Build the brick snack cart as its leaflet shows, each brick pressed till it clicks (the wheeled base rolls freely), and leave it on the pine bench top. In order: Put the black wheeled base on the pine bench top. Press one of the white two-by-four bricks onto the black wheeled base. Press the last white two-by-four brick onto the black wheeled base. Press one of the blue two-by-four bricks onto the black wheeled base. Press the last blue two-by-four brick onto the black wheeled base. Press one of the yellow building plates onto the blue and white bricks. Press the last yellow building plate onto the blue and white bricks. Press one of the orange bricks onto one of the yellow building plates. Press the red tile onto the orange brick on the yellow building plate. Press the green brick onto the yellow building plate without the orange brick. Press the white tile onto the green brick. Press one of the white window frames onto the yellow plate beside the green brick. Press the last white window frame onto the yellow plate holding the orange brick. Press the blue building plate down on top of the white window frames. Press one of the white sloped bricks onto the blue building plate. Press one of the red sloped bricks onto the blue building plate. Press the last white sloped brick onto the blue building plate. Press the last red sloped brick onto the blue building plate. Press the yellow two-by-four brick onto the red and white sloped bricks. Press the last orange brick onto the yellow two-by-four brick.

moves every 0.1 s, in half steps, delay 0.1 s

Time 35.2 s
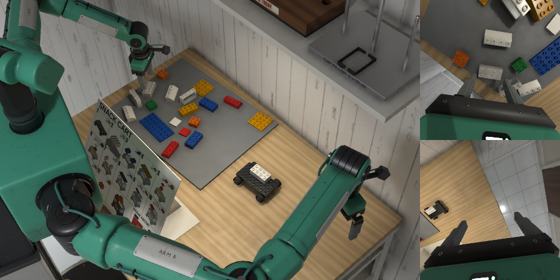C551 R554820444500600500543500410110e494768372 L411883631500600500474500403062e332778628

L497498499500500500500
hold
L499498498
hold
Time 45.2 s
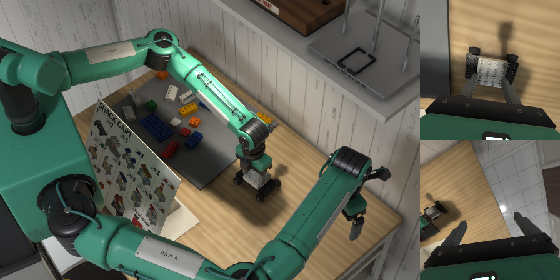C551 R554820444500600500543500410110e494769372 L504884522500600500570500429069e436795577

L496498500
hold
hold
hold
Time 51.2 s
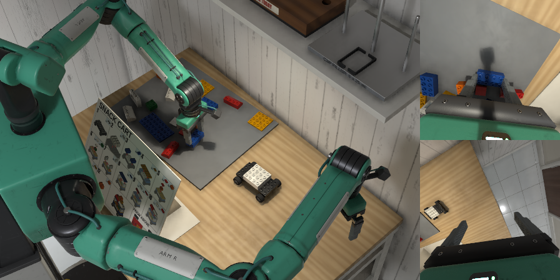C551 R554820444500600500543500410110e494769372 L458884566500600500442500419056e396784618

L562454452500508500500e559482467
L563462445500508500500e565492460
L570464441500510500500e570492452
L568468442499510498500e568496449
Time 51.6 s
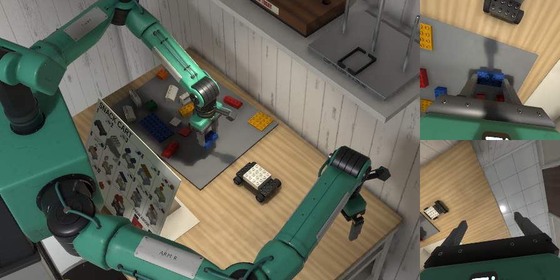C551 R554820444500600500543500410110e494768372 L472875555499600500437500422056e409781610

L569474439499508498500e566500445
L569482439499508498500e564506442
L572490440500510500500e564512435
L572496444500510500500e561514432
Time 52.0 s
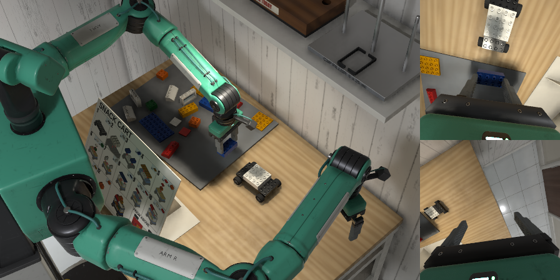C551 R554820443500600500543500410110e494769372 L486872543500600500433500426056e420780602

L559508454501508497500
L543520462501506497500
L519530480
L503534494
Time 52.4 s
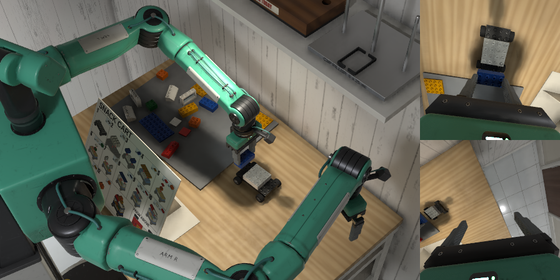C551 R554820443500600500543500410110e494769372 L498875534499600500429500430056e430784589

L498528501
L497520499
L497512499
L496508500
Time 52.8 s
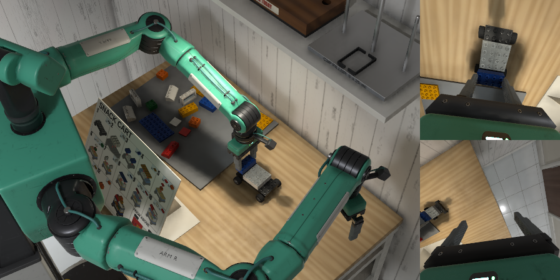C551 R554820444500600500543500410110e494769372 L498881534500600500429500430056e431789587

hold
L497500502
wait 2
L498500501
hold
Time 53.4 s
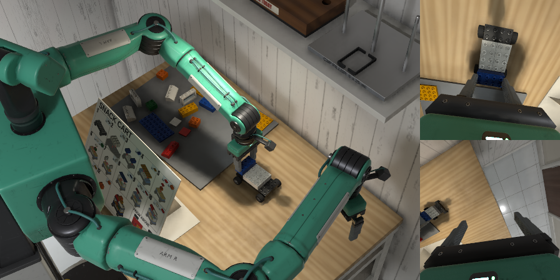C551 R554820443500600500543500410110e494769372 L498881534500600500429500430056e431789587

hold
L496500500
hold
hold
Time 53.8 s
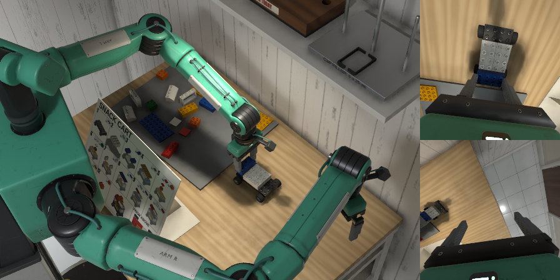C551 R554820443500600500543500410110e494769372 L498882534500600500429500430056e431789587

hold
L498498501
hold
L499500498
L500502496
hold
L499502498
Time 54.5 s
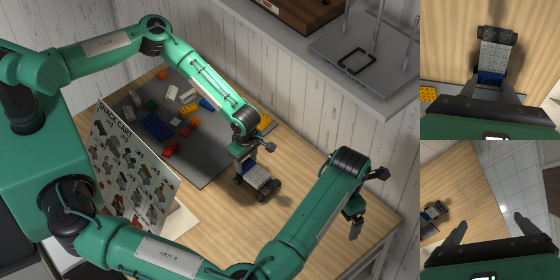C551 R554820443500600500543500410110e494769372 L499883533500600500429500430056e432790586

L499504498
L497506499
L498504501
hold
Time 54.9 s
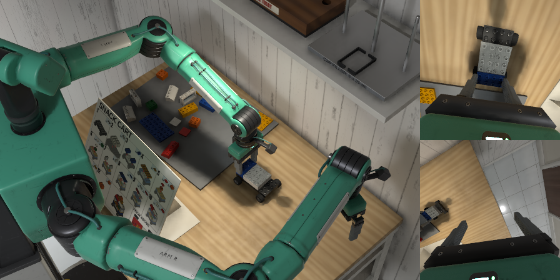C551 R554820443500600500543500410110e494769372 L499884533500600500429500430056e432791586

hold
hold
L497512502500500500507
L496522500e505514488
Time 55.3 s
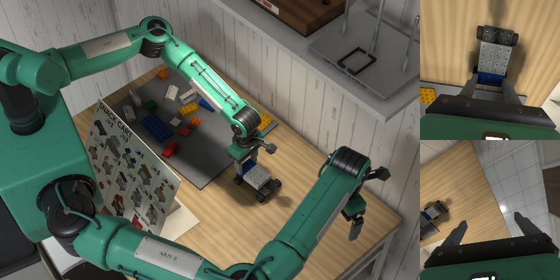C551 R554820443500600500543500410110e494769372 L499884533500600500429500430056e432791586

L497532502e506518485
L497540504e504524486
L496536505
hold
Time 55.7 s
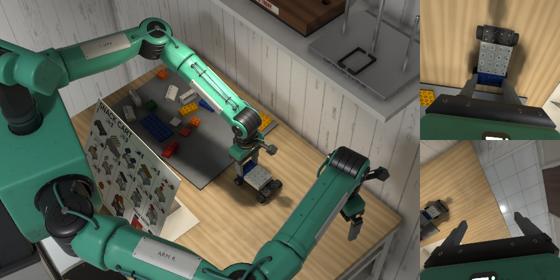C551 R553820443500600500543500410110e494768372 L499885532500600500429500430057e433791584

hold
L490518508501500502490
L489502509
L492498507
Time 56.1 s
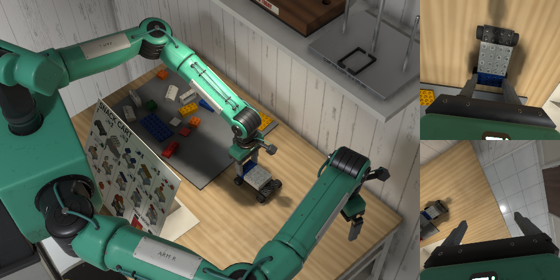C551 R554820443500600500543500410110e494768372 L499885532500600500429500430057e432791585

L495498503500500500515
L497498502500498500507
hold
L498498501500500500500
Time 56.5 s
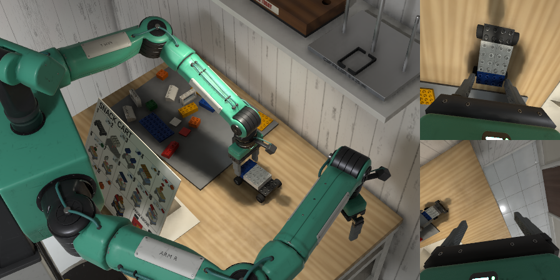C551 R554820443500600500543500410110e494768372 L499884533500600500429500429064e432791586

hold
hold
L496490500
L496478500
L492466511500492500500
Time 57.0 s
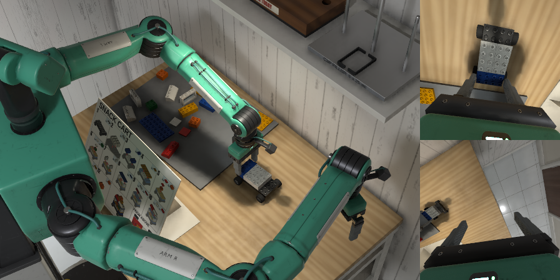C551 R554820443500600500543500410110e494768372 L499883533500600500429500430064e432791586

L487460526500482500503
L477462549500468500500e476472539
L466466571500456500496e461470554
L461472586500446500500e452480558
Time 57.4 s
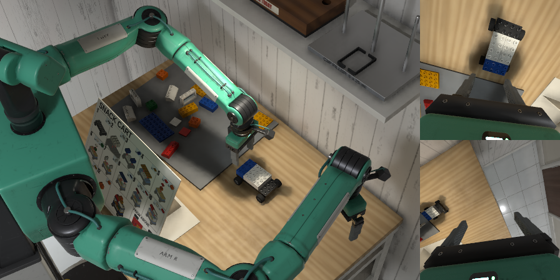C551 R554820443500600500543500410110e494768372 L495876540500600500442500418067e428786592

L459482591500442500500e444486561
L459490591500442500500e447490552
L457494592500442500500e441492554
L460496593500442500500e442496548
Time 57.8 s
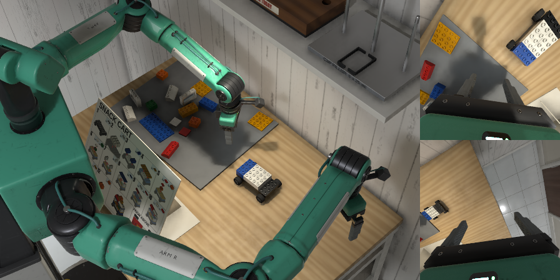C551 R554820444500600500543500410110e494768372 L487872559500600500481500402063e416781605

L461500595500442500500e444500543
L464494596500442500500e442498539
L460498593500442500500e446498535
L460502593500442500500e448500531
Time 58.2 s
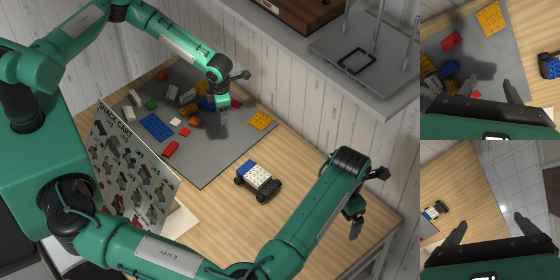C551 R554820444500600500543500410110e494768372 L478872582500600500530500404063e400779617

Re503502505 L462504597500440500500e449502528
L463508594500440500500
L465514586500446500500
L468526570500456500500
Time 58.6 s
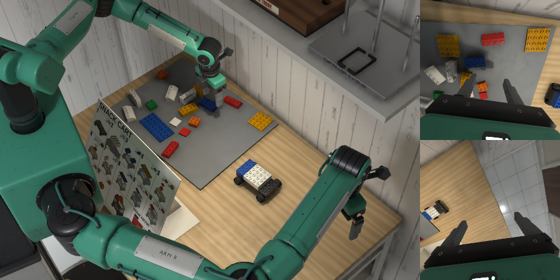C551 R554820444500600500543500410110e494768372 L471874599500600500563500423063e390779622

L476530557500466500500
L487532530500480500500
L493532508
L497524499e515506494
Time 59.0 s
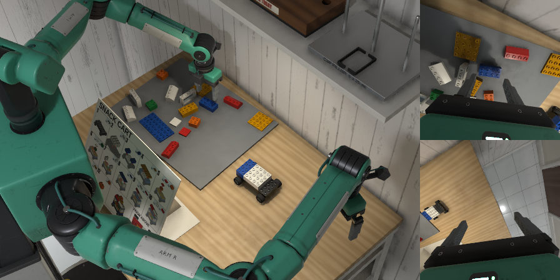C551 R554820444500600500543500410110e494768372 L467880609500600499579500438063e384783624

L499514498e515504494
L500504500
hold
hold
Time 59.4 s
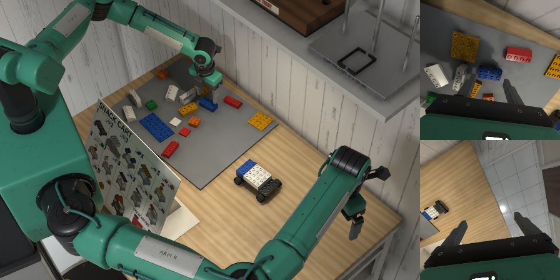C551 R554820444500600500543500410110e494768372 L467884609500600500578500438063e386784623

hold
L499508498
L498520497
L498526497
L498524497
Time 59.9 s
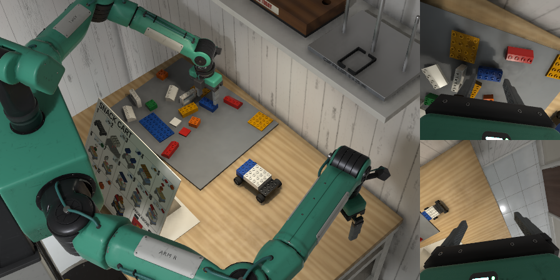C551 R554820444500600500543500410110e494768372 L467886609500600500578500438063e386785623

L496516497
L497508499
L498502501
hold
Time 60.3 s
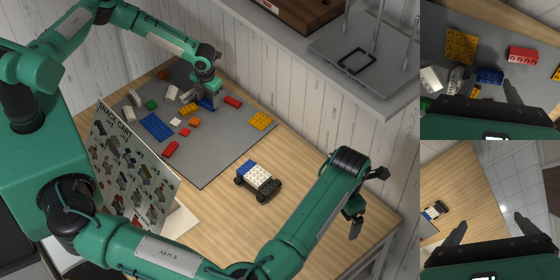C551 R554820444500600500543500410110e494768372 L467890609500600500578500438063e387788622

hold
L499498498500500500460
L497498499500500500460
L497498499500500500460
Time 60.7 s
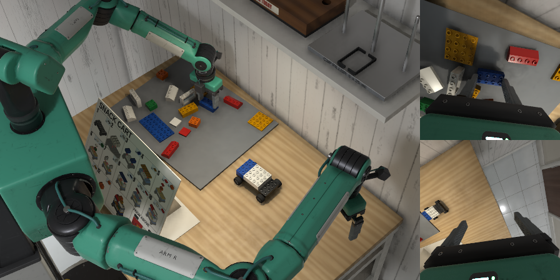C551 R554820444500600500543500410110e494768372 L467890609500600500578500438056e387788622

L498498501500500500490
L499498498500500500490
L497498499500500500490
hold
hold
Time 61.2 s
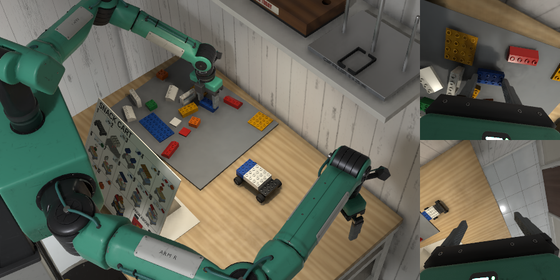C551 R554820444500600500543500410110e494768372 L467890609500600500578500438056e387788622

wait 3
L507482487502508499500
L516464471502516499500
L530456447500528500500e536480487
L537460427498538501500
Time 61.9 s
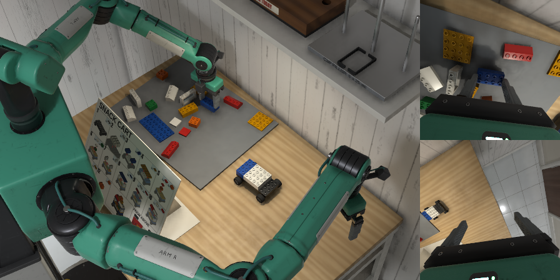C551 R554820444500600500543500410110e494768372 L470885605500600500573500432056e390785621

L544464414500546500500
L544466410500550500500
L546470406500550500500e564492462
L550472401500550500500e573494455
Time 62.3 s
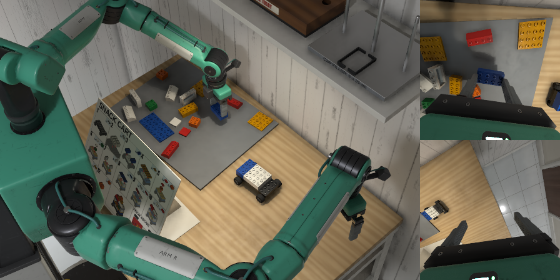C551 R554820444500600500543500410110e494768372 L478879589500600500550500413056e398783617

L552478400500550500500e577496448
Re503500505 L549480399500552500500e571502447
L549478399499552498500e570500441
L546484397499552498500e569504434
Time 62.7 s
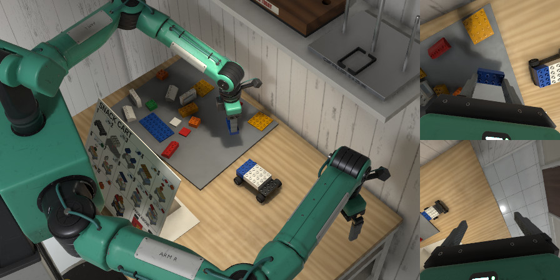C551 R554820444500600500543500410110e494768372 L491873565500600500509500400056e417782604

Re503504505 L545490395500552500500e565510432
L547488394500552500500e566510425
L548490393499552498500e565512418
L550486397499552498500e560510414
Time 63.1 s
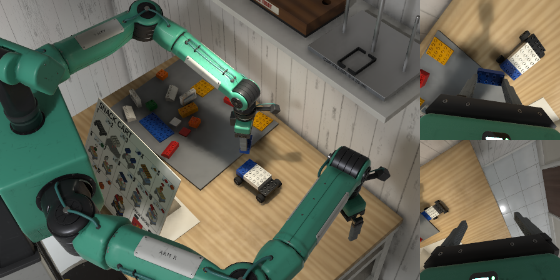C551 R554820443500600500543500410110e494768372 L500872546499600500475500403056e427783593

L548496398500552500500e554520408
L546502401499550498500e549524407
L540512416499542498500e540526411
L531522440501532497500e531528423
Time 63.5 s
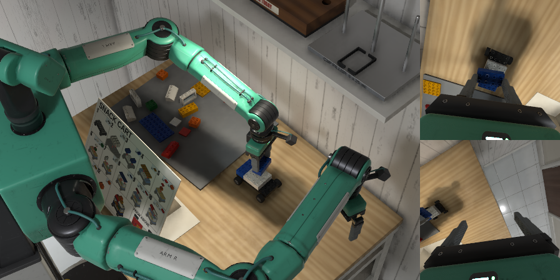C551 R554820443500600500543500410110e494768372 L513871521499600500437499422056e441787570

L516532466501518497500
L505534488
L498530501
L497520502
